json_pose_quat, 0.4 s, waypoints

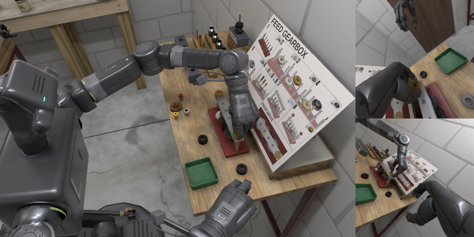R 517 -190 166, 37 34 -86, 64 58 50, 51, tips 15 14 124, 23 79 126, 6 79 125, -10 40 66, -21 39 59. L 599 54 112, 0 0 -100, -7 100 0, 12, tips 15 -28 124, 16 -66 125, 6 -45 63, -10 -43 56, -22 -42 51. Base. Camera 404 -448 782, 2 67 -74, 98 -14 -10
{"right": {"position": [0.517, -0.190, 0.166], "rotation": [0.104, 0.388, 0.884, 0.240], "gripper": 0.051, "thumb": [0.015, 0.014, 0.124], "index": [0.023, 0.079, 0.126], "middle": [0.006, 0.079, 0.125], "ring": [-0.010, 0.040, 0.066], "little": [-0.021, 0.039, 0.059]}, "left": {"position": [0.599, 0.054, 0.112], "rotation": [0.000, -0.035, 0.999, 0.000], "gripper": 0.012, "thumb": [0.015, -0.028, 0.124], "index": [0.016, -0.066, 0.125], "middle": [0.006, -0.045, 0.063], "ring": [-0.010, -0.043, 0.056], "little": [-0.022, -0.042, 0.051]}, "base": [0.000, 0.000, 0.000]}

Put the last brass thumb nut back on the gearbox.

{"right": {"position": [0.518, -0.189, 0.166], "rotation": [0.104, 0.387, 0.884, 0.239], "thumb": [0.015, 0.015, 0.124], "index": [0.023, 0.080, 0.125], "middle": [0.006, 0.078, 0.125]}, "left": {"position": [0.600, 0.054, 0.111], "rotation": [-0.001, 0.042, 0.999, -0.001], "gripper": 0.000, "thumb": [0.014, -0.040, 0.121], "index": [0.018, -0.052, 0.121], "ring": [-0.010, -0.044, 0.055], "little": [-0.021, -0.041, 0.052]}}
